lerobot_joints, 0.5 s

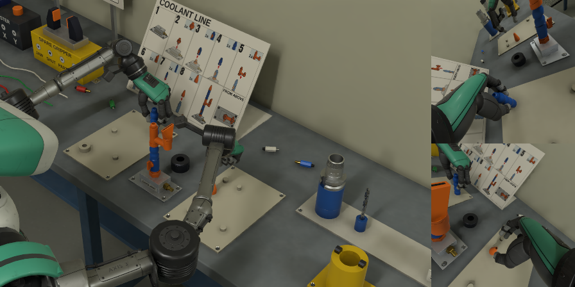R joints 101 10 -82 60 -93 58 -162, 648 93 90, -12 17 -98, 81 59 0, 40, tips 15 19 124, 24 75 125, 6 74 125, -10 40 66, -22 39 59. L joints 77 50 -39 58 90 -85 -56, 627 383 56, 0 0 -100, -57 82 0, 16, tips 15 -31 124, 24 -62 125, 6 -62 125, -10 -41 57, -21 -40 51. Torso joints 180. Camera -70 -1083 1249, 41 67 -62, 86 -50 3
{"right_j1.pos": 101.2, "right_j2.pos": 10.0, "right_j3.pos": -82.0, "right_j4.pos": 60.0, "right_j5.pos": -93.4, "right_j6.pos": 57.7, "right_j7.pos": -162.4, "right_grip.pos": 42, "right_thumb_x.pos": 14.8, "right_thumb_y.pos": 19.3, "right_thumb_z.pos": 124.1, "right_index_x.pos": 23.8, "right_index_y.pos": 74.6, "right_index_z.pos": 125.5, "right_middle_x.pos": 6.1, "right_middle_y.pos": 74.5, "right_middle_z.pos": 125.2, "right_ring_x.pos": -10.0, "right_ring_y.pos": 40.1, "right_ring_z.pos": 66.0, "right_little_x.pos": -21.6, "right_little_y.pos": 39.5, "right_little_z.pos": 59.3, "left_j1.pos": 76.6, "left_j2.pos": 49.9, "left_j3.pos": -39.3, "left_j4.pos": 57.8, "left_j5.pos": 90.4, "left_j6.pos": -85.3, "left_j7.pos": -55.7, "left_grip.pos": 17, "left_thumb_x.pos": 15.0, "left_thumb_y.pos": -30.7, "left_thumb_z.pos": 124.0, "left_index_x.pos": 23.8, "left_index_y.pos": -61.6, "left_index_z.pos": 125.4, "left_middle_x.pos": 6.5, "left_middle_y.pos": -62.2, "left_middle_z.pos": 124.7, "left_ring_x.pos": -9.7, "left_ring_y.pos": -41.2, "left_ring_z.pos": 57.1, "left_little_x.pos": -21.3, "left_little_y.pos": -40.5, "left_little_z.pos": 51.5, "t1.pos": 180.4}

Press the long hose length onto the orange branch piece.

{"right_j1.pos": 101.2, "right_j2.pos": 10.0, "right_j3.pos": -82.0, "right_j4.pos": 60.0, "right_j5.pos": -93.4, "right_j6.pos": 57.7, "right_j7.pos": -162.4, "right_grip.pos": 42, "right_thumb_x.pos": 15.0, "right_thumb_y.pos": 19.2, "right_thumb_z.pos": 124.1, "right_index_x.pos": 23.8, "right_index_y.pos": 74.9, "right_index_z.pos": 125.2, "right_middle_x.pos": 6.1, "right_middle_y.pos": 74.5, "right_middle_z.pos": 125.2, "right_ring_x.pos": -10.1, "right_ring_y.pos": 40.6, "right_ring_z.pos": 65.7, "right_little_x.pos": -21.4, "right_little_y.pos": 39.5, "right_little_z.pos": 59.3, "left_j1.pos": 79.0, "left_j2.pos": 49.8, "left_j3.pos": -39.0, "left_j4.pos": 57.9, "left_j5.pos": 90.0, "left_j6.pos": -87.6, "left_j7.pos": -54.4, "left_grip.pos": 1, "left_thumb_x.pos": 17.2, "left_thumb_y.pos": -45.7, "left_thumb_z.pos": 119.0, "left_index_x.pos": 22.2, "left_index_y.pos": -52.4, "left_index_z.pos": 122.5, "left_middle_x.pos": 5.5, "left_middle_y.pos": -55.1, "left_middle_z.pos": 121.8, "left_ring_x.pos": -10.1, "left_ring_y.pos": -43.5, "left_ring_z.pos": 55.6, "left_little_x.pos": -21.5, "left_little_y.pos": -41.9, "left_little_z.pos": 51.2, "t1.pos": 180.5}
